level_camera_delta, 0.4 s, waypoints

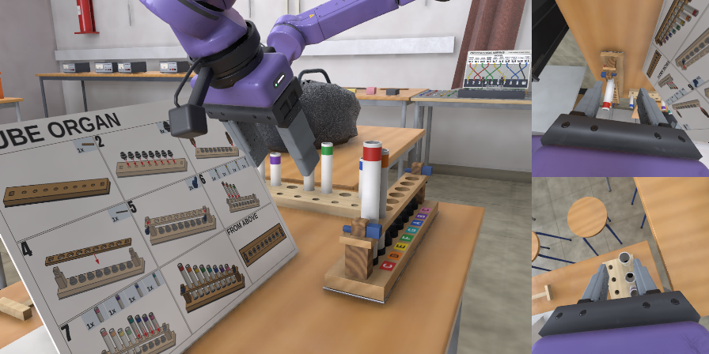R -42 150 1067, -43 85 31, 60 1 80, 44. L 14 114 498, 37 82 44, -77 0 64, 62. Base. Camera 330, -1 27 96, 100 2 0

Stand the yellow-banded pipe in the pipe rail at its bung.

R486521524504492504503 L500500500500500500500 B500500500
